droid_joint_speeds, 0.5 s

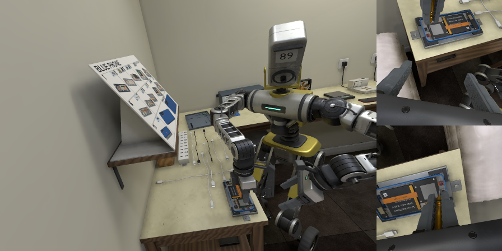R joints 93 -13 -93 48 -85 89 -81, 492 108 67, 0 0 -100, 61 79 0, 9. L joints 46 77 -49 121 104 -54 -34, 408 208 80, 28 -64 -72, -92 -40 0, 88. Torso joints 332. Base. Camera 899 425 612, -51 -75 -41, -77 62 -17

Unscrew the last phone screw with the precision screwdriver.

[0.13, 0.13, 0.06, 0.18, 0.08, 0.11, 0.68, 1.00, -0.20, 0.10, 0.09, 0.05, 0.47, 0.45, -0.40, 0.34, 0.000, 0.000, 0.000, 0.000]
